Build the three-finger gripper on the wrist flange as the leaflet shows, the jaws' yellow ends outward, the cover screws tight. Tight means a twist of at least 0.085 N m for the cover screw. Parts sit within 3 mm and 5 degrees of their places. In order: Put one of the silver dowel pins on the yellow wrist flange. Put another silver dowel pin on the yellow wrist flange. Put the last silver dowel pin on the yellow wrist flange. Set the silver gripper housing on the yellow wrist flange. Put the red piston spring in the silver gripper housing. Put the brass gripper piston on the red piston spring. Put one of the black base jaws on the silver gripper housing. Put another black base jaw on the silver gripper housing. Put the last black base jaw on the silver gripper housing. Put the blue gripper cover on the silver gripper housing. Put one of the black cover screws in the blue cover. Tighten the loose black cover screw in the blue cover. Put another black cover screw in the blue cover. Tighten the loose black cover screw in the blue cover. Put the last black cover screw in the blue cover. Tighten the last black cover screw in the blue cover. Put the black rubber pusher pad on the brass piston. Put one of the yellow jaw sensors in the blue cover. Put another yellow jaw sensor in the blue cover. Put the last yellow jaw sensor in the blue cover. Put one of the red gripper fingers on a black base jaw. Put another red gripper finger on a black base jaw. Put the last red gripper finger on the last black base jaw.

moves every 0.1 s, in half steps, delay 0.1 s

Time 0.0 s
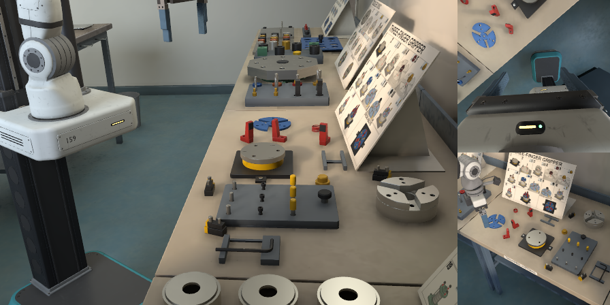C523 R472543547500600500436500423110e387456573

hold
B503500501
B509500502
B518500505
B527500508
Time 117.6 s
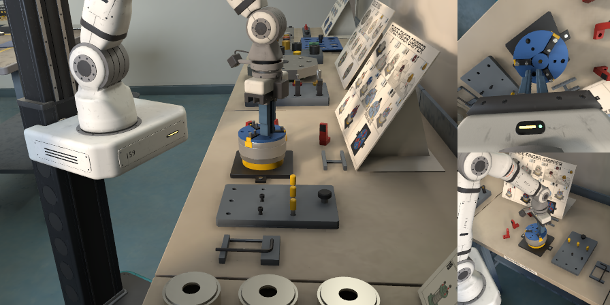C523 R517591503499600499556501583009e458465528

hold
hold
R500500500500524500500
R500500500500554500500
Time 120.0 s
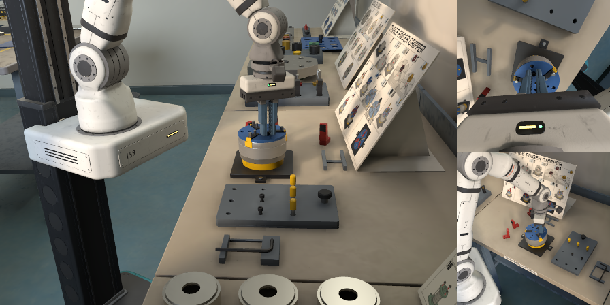C523 R517592503498600499401498484009e458465528

R500500502500614498500
R500500502500614500500
R500500502498614500500
R500500502498616498500
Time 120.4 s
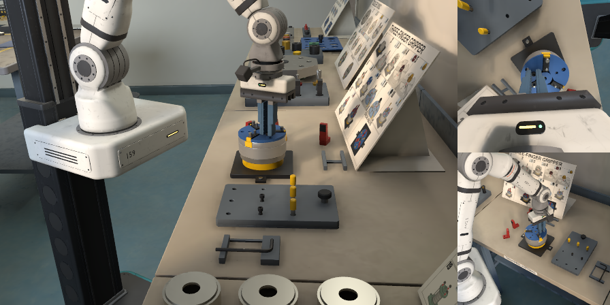C523 R517592503499600500421499562009e458465527

R500500502498614498500
R500500502498610498500
R500498502500594500500
R500498502500572500510
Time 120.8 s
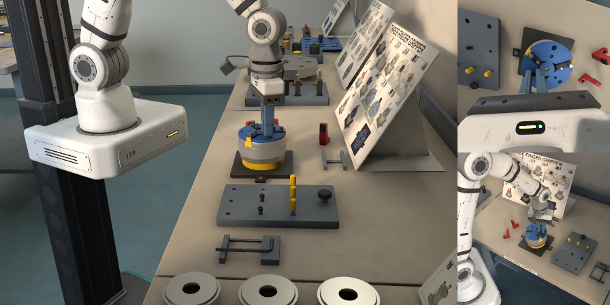C523 R517592503499600499481501598009e458465528

R500498500500540500505
hold
hold
hold
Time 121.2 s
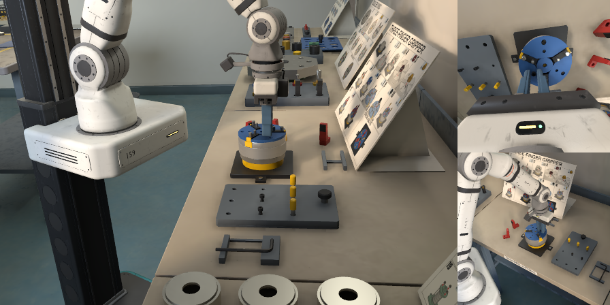C523 R517592503499600500515501599014e458465527

hold
R500500500500484500500
R500498500500464500500
R500498500500434500500
R500500500502408500500
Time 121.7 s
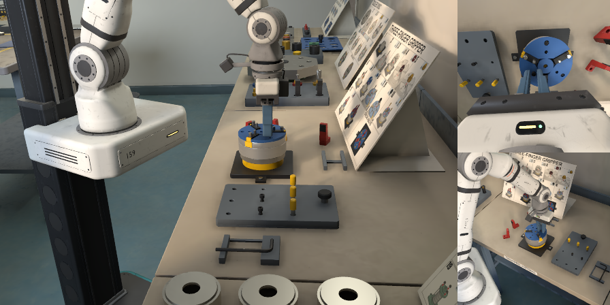C523 R517591503499600499503501600014e458465528

R500500500502396500500
R500500500502394500500
R500500502500392500500
R500500500500392502500
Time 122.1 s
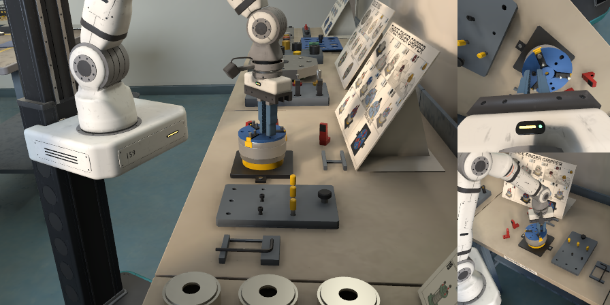C523 R517591503499600500437500578014e458465528

R500500500502392502500
R500500500502392502500
R500498500502392500500
R500498500502392500500
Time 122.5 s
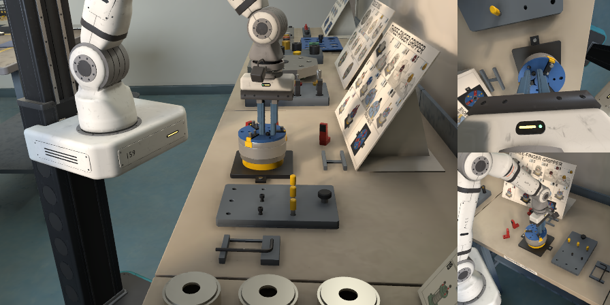C523 R517592503499600499401499511014e458465528

R500500500502392500500
R500500500502392502500
R500500500502392502500
R500500500502392500500
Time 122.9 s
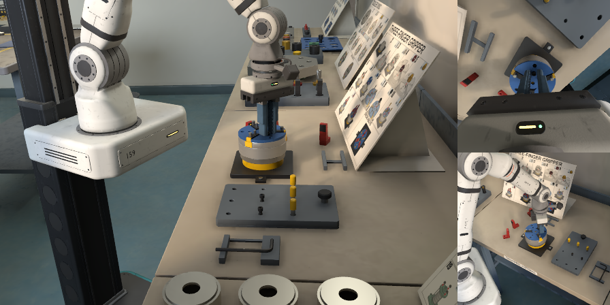C523 R517591503499600499422499437014e458465528

R498500500502392500500
R498500500500392500500
R500500500500392500500
R500498500502392500500
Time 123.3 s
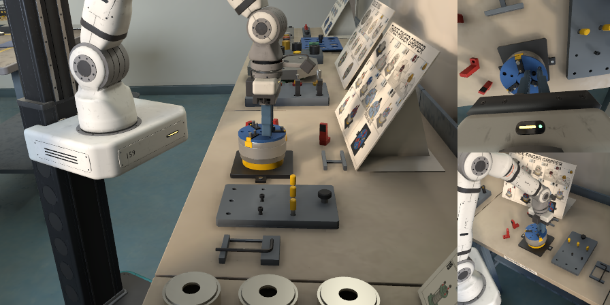C523 R517591503499600499489499401014e458465528

R500498500502394502500
R500500500502394500500
R500500500502392500500
R500500500500392500500
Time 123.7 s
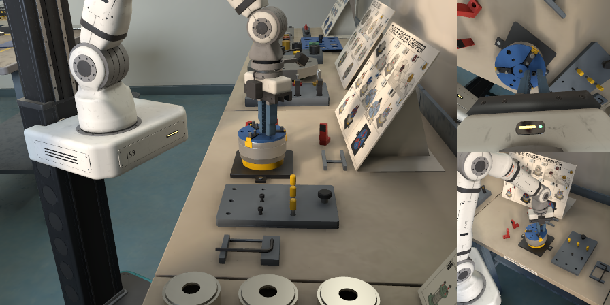C523 R517591503499600499554500416014e458465528

R500500500500392500500
R500500500502392500500
R500500500502392502500
R500500500500392500500
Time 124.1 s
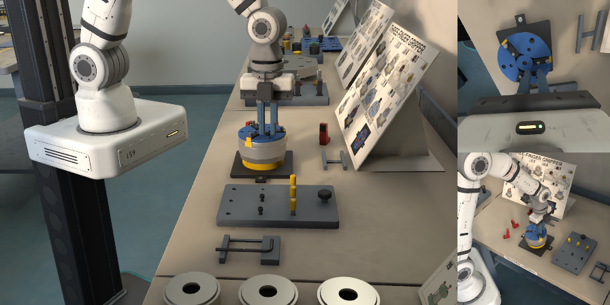C523 R517591503499600499598501479014e458465528

R500500500502392500500
R498498500502396500500
R500498500502412500500
R500500500500434500500
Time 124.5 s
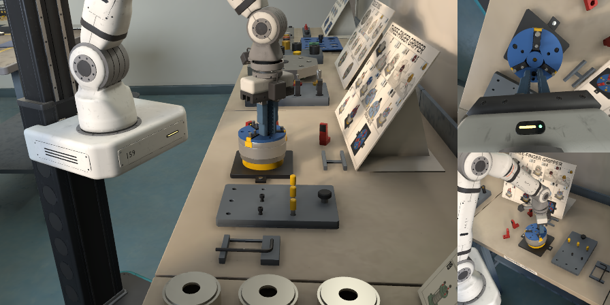C523 R517591503499600500584501554014e458465528

R500500500500462500500
hold
hold
R500500500500502500486
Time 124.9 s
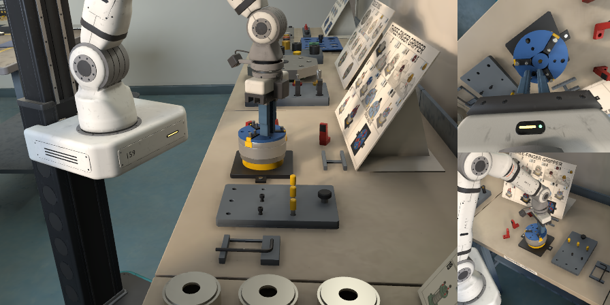C523 R517591503499600499556501583014e458465528

hold
R500500500500500500500
hold
hold
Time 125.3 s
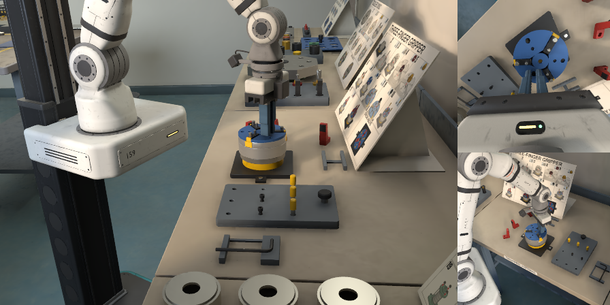C523 R517591503499600499556501583009e458465528

hold
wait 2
R500500500500526500500
R500500500500554500500
R500500500498582500500
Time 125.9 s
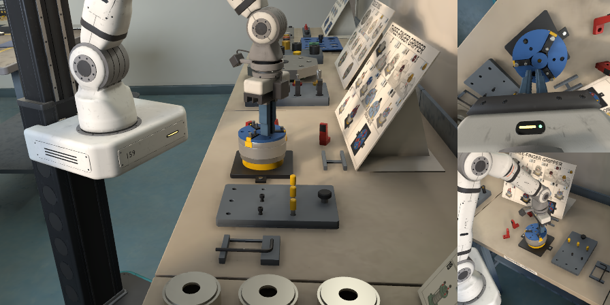C523 R517591503499600500566501575008e458465528

R500500500498602500500
R500500500498612500500
R500500500498614500500
R500500500498614500500
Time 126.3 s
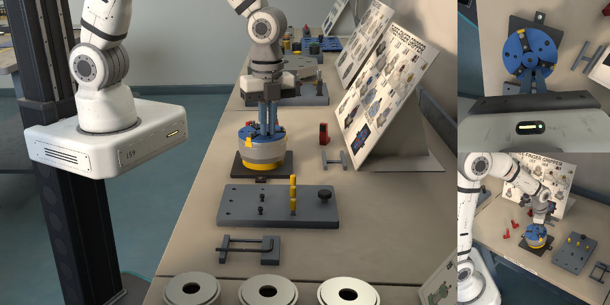C523 R517591503499600500599501511008e458465527

R500500500498614500500
R500500500498614500500
R500500500498614500500
R500500500498614500500
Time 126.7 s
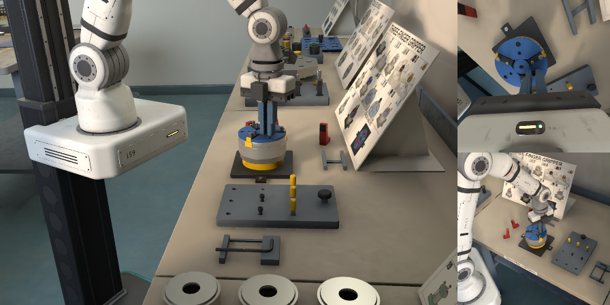C523 R517592503499600499576501435008e458465528

R500500500498614498500
R500500500498614498500
R500500500498614500500
R500500500498614500500
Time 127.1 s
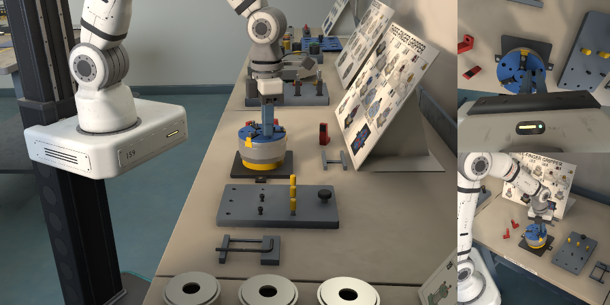C523 R517592503499600499503499400008e458465528

R500500500498614498500
R500500500498614498500
R500500500498614500500
R500500500498614500500
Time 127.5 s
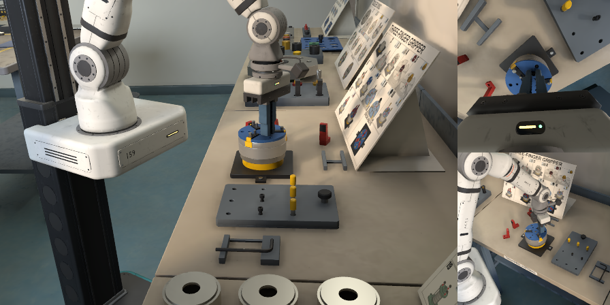C523 R517592503499600499436499423008e458465528

R500500500498614498500
R500500500498614498500
R500500500498614498500
R500500500500614500500
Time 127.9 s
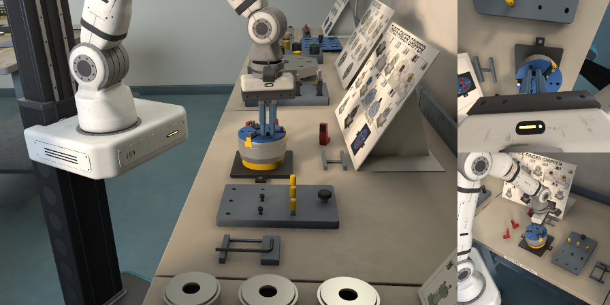C523 R517592503499600499400499495008e458465528

R500500500498614500500
R500500500498614500500
R500500500498614498500
R500500500498614498500
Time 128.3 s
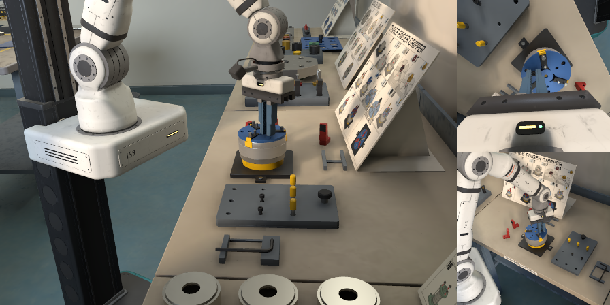C523 R517592503498600500436499577008e458465528

R500500500498612500500
R500500500498594500500
R500500500498570500510
R500498500498538500506
